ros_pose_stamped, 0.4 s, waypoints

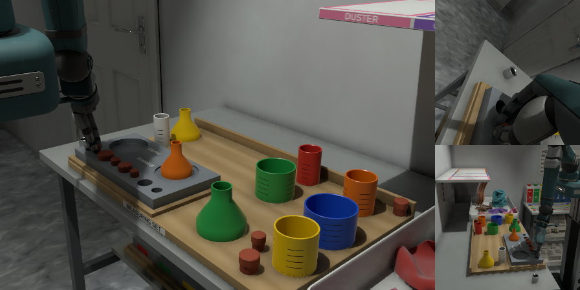R 387 380 70, 15 -16 -98, 40 91 -8, 5, tips 15 33 124, 20 50 124, 4 57 126. Base. Camera -62 -587 477, 61 71 -37, 76 -65 1
pose: {position: {x: 0.3872, y: 0.3804, z: 0.0696}, orientation: {x: 0.201, y: 0.973, z: -0.062, w: 0.092}}
gripper: {position: 0.0051}
thumb: {thumb_x: 0.0154, thumb_y: 0.0334, thumb_z: 0.1240}
index: {index_x: 0.0205, index_y: 0.0503, index_z: 0.1240}
middle: {middle_x: 0.0044, middle_y: 0.0565, middle_z: 0.1259}
base: {forward: 0.0000, left: 0.0000, turn_left: 0.000}

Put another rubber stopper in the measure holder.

pose: {position: {x: 0.3866, y: 0.3801, z: 0.0656}, orientation: {x: 0.201, y: 0.973, z: -0.062, w: 0.092}}
gripper: {position: 0.0000}
thumb: {thumb_x: 0.0145, thumb_y: 0.0428, thumb_z: 0.1213}
index: {index_x: 0.0206, index_y: 0.0483, index_z: 0.1235}
middle: {middle_x: 0.0048, middle_y: 0.0474, middle_z: 0.1218}
base: {forward: 0.0002, left: 0.0000, turn_left: 0.000}
